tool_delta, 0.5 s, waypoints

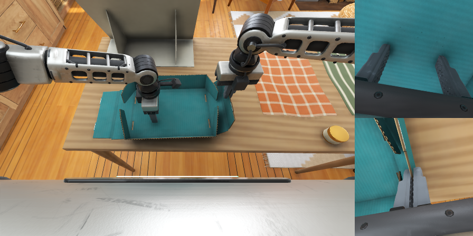R 166 416 302, 1 100 0, 100 -1 4, 2. L -85 509 292, 0 100 0, 4 0 -100, 69. Base. Head 0 63. Camera 523, 0 89 46, 100 0 0

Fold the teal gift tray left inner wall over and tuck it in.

R502470487502499499501 L500502516497500500501 B500500500 E501500
